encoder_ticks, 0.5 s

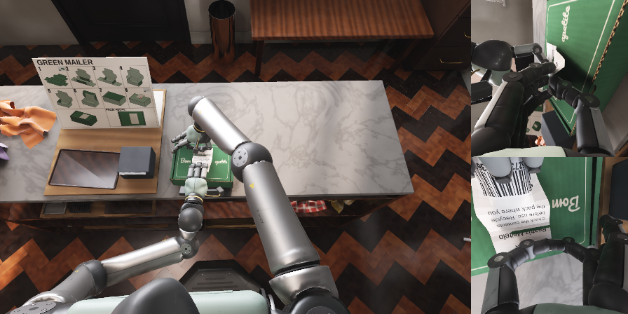R joints 83 -10 -128 31 -53 43 61, 634 34 929, -14 28 -95, 12 96 26, 0, tips 0 -8 128, 23 77 145, 0 3 130, -23 87 142. L joints 17 17 -76 103 67 -44 7, 542 8 965, 90 -7 -42, -42 4 -91, 0, tips 0 9 145, 23 -1 144, 0 -7 147, -23 1 145. Torso joints 871. Base. Camera 156 -100 1940, 40 -2 -92, -4 -100 1
2987,1939,594,2399,1445,2533,2741,0,0,-8,128,23,77,145,0,3,130,-23,87,142,2238,2239,1188,3225,2807,1545,2130,0,0,9,145,23,-1,144,0,-7,147,-23,1,145,871,0,0,2048

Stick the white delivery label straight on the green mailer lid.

2982,1939,592,2394,1450,2537,2740,0,0,5,118,23,78,145,0,-18,113,-23,89,140,2238,2239,1189,3226,2807,1544,2130,31,0,31,144,23,-22,146,0,-22,147,-23,-21,146,870,0,0,2048
